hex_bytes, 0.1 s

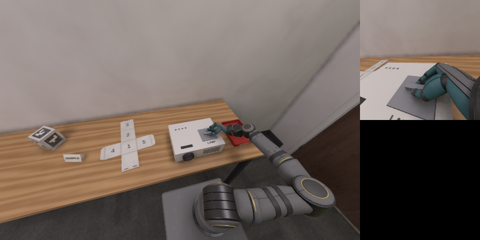R 176 588 463, -79 58 -18, -21 2 98, 3, tips 13 27 104, 13 49 105, 6 38 53. Base. Camera 694, 0 72 70, 100 0 0

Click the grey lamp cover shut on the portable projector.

7ED7FB80A800800800FFF800800800800800800800800800800800800
